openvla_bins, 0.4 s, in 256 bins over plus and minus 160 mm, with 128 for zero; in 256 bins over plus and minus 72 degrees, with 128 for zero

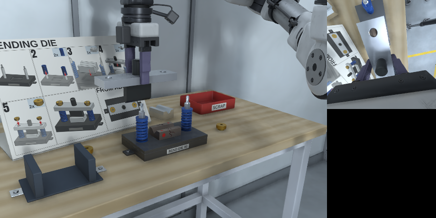R -61 -76 698, -2 95 31, 56 26 -78, 54. Base. Camera 1061, 2 -95 -31

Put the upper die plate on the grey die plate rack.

74 145 81 128 128 128 97 128 128 128
